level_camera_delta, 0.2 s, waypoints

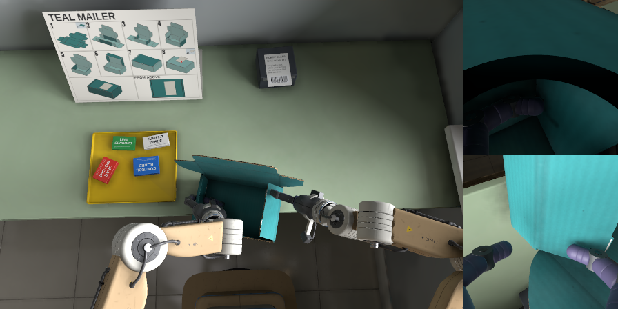R 142 982 188, -44 80 40, -85 -52 11, 56, tips 0 -38 138, 0 35 138. L -91 1096 205, -24 80 55, -94 -33 8, 3, tips 0 15 134, 0 -5 120. Base. Camera 1930, 0 96 30, 100 0 0

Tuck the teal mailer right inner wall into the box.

R486520503500500501501t500502498i500502500 L499502501501501500497t500478481i500515497 B500500500
